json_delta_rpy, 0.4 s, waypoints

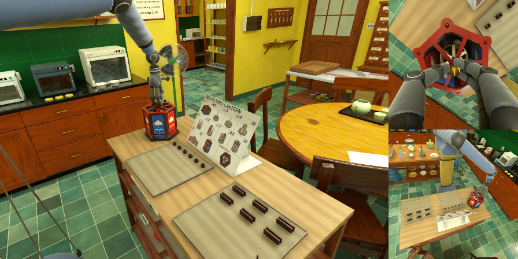R 902 88 215, 1 -1 -100, -76 -65 0, 11, tips 0 -19 176, 15 10 176, -15 19 178. Base. Camera 307 -1088 679, 52 72 -45, 80 -60 -5

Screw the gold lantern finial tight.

{"arm": {"position": {"x": -0.6, "y": -0.6, "z": -0.5}, "rotation": {"roll": 0.2, "pitch": -0.6, "yaw": -46.8}, "grip": 0.00, "thumb": {"thumb_x": 0.0, "thumb_y": 19.1, "thumb_z": -8.3}, "index": {"index_x": 0.0, "index_y": -11.2, "index_z": -4.2}, "middle": {"middle_x": 0.0, "middle_y": -17.9, "middle_z": -6.9}}}
